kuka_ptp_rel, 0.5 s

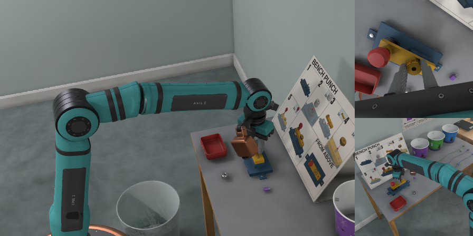R joints -31 10 96 0 74 146, 649 356 70, 0 0 -100, 91 -41 0, 27. Camera 828 -880 1228, -26 73 -63, 96 25 -11

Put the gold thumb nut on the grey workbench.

PTP_REL {A1 0.01, A2 -0.13, A3 -0.23, A4 -0.02, A5 0.43, A6 -14.26}
GRIP(0.0)
